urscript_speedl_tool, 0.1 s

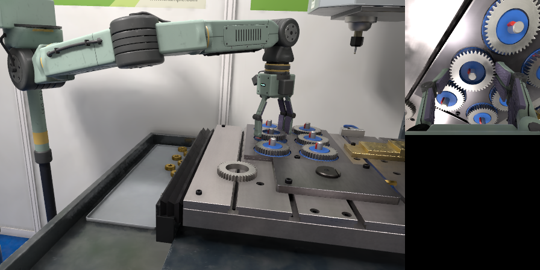R 194 223 796, 1 100 -3, 87 1 50, 81. Base. Camera 1111, 1 29 96, 100 -4 0

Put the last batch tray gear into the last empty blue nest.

speedl(in_tool([-0.001, -0.001, 0.024, 0.00, 0.00, 0.00]), a=5)
rq_move(108)
set_base([0.000, 0.000, 0.00])
